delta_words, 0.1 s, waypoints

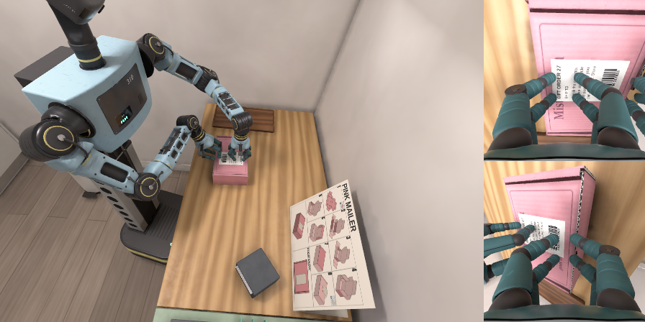R -68 848 688, 49 87 2, -87 49 -3, 15, tips 18 -15 131, 19 15 131, -19 15 131, -19 -16 131. L 42 858 691, 1 100 0, -100 1 0, 25, tips 19 21 131, 19 -20 131, -19 -20 131, -19 21 131. Base. Camera 950, 5 79 61, 100 -6 0

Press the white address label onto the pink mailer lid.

R left 6 tipaway 0 open 1t500500499i500500501r500500499 L left 1 down 4 tipleft 1 open 2t500501500i500499500m500498501r500501500 B500500500
